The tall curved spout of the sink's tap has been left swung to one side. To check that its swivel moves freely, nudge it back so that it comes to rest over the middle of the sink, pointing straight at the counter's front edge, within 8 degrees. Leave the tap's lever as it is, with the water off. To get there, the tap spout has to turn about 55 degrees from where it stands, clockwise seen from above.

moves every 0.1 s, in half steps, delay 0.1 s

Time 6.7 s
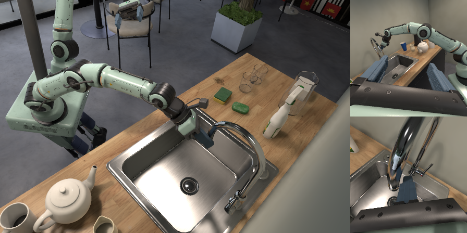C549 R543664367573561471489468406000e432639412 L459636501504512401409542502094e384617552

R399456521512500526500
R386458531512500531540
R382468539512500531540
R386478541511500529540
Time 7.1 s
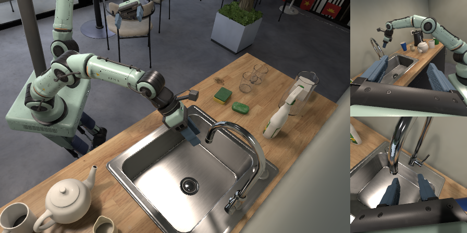C549 R529658369566571474493472404050e423630413 L459636501503512401409542502094e384617552

R407488533510500525525
R434494525509500519500
R463498514
R483500507
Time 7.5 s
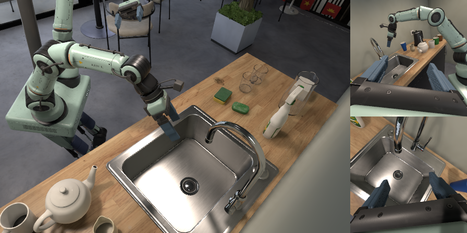C549 R513654375555580478497476403094e412623413 L459636501503512401409542502094e384617552

hold
hold
hold
R500500500
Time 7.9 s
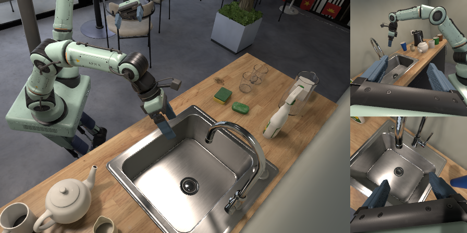C549 R511654375553582479497477403094e411623413 L459636501504512401409542502094e384617552

hold
hold
hold
hold
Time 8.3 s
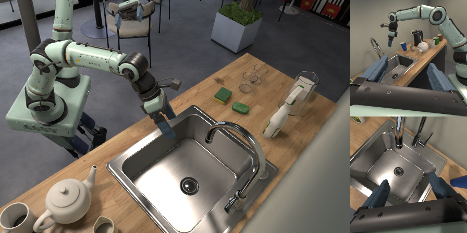C549 R511654375553582479497477403094e411623413 L459636501504512401409542502094e384617552

hold
hold
hold
hold
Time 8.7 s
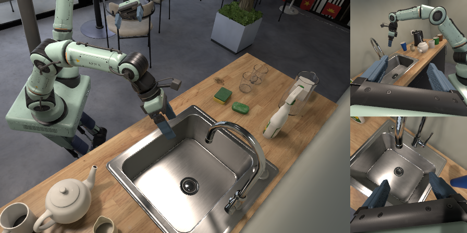C549 R511654375553582479497477403094e411623413 L459636501504512401409542502094e384617552

done
